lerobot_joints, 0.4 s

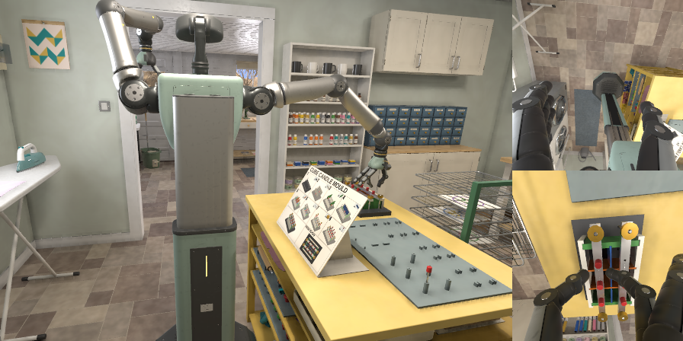R joints 0 107 -89 62 3 44 3, 104 -866 979, 5 -1 -100, 1 100 -1, 24, tips 0 -22 145, 23 103 129, 0 20 147, -23 102 130. L joints 161 19 -142 88 -83 64 -139, 503 220 1435, 0 0 -100, 0 -100 0, 126, tips 0 76 145, 23 -74 147, 0 -74 147, -23 -74 147. Torso joints 864. Base. Camera -1168 61 1432, 94 -23 -26, -23 -97 3
{"right_j1.pos": -0.1, "right_j2.pos": 106.8, "right_j3.pos": -88.6, "right_j4.pos": 61.6, "right_j5.pos": 2.9, "right_j6.pos": 44.3, "right_j7.pos": 3.2, "right_grip.pos": 19, "right_thumb_x.pos": 0.0, "right_thumb_y.pos": -21.6, "right_thumb_z.pos": 144.8, "right_index_x.pos": 23.0, "right_index_y.pos": 102.8, "right_index_z.pos": 129.0, "right_middle_x.pos": 0.0, "right_middle_y.pos": 20.0, "right_middle_z.pos": 146.6, "right_ring_x.pos": -23.0, "right_ring_y.pos": 102.3, "right_ring_z.pos": 129.5, "left_j1.pos": 160.9, "left_j2.pos": 18.8, "left_j3.pos": -142.4, "left_j4.pos": 88.0, "left_j5.pos": -83.1, "left_j6.pos": 63.7, "left_j7.pos": -139.3, "left_grip.pos": 100, "left_thumb_x.pos": 0.0, "left_thumb_y.pos": 75.7, "left_thumb_z.pos": 144.9, "left_index_x.pos": 23.0, "left_index_y.pos": -74.1, "left_index_z.pos": 146.5, "left_middle_x.pos": 0.0, "left_middle_y.pos": -74.1, "left_middle_z.pos": 146.5, "left_ring_x.pos": -23.0, "left_ring_y.pos": -74.1, "left_ring_z.pos": 146.5, "t1.pos": 863.8, "forward.pos": 0.0, "left.pos": 0.0, "turn_left.pos": 0.0}

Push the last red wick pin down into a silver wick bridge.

{"right_j1.pos": 0.0, "right_j2.pos": 107.5, "right_j3.pos": -88.6, "right_j4.pos": 62.1, "right_j5.pos": 2.8, "right_j6.pos": 44.7, "right_j7.pos": 3.1, "right_grip.pos": 19, "right_thumb_x.pos": 0.0, "right_thumb_y.pos": -21.8, "right_thumb_z.pos": 144.7, "right_index_x.pos": 23.0, "right_index_y.pos": 101.9, "right_index_z.pos": 129.3, "right_middle_x.pos": 0.0, "right_middle_y.pos": 20.6, "right_middle_z.pos": 146.6, "right_ring_x.pos": -23.0, "right_ring_y.pos": 102.2, "right_ring_z.pos": 129.6, "left_j1.pos": 160.9, "left_j2.pos": 18.8, "left_j3.pos": -142.4, "left_j4.pos": 88.0, "left_j5.pos": -83.1, "left_j6.pos": 63.7, "left_j7.pos": -139.3, "left_grip.pos": 100, "left_thumb_x.pos": 0.0, "left_thumb_y.pos": 75.7, "left_thumb_z.pos": 144.9, "left_index_x.pos": 23.0, "left_index_y.pos": -74.1, "left_index_z.pos": 146.5, "left_middle_x.pos": 0.0, "left_middle_y.pos": -74.1, "left_middle_z.pos": 146.5, "left_ring_x.pos": -23.0, "left_ring_y.pos": -74.1, "left_ring_z.pos": 146.5, "t1.pos": 863.8, "forward.pos": -0.1, "left.pos": 0.2, "turn_left.pos": 0.0}
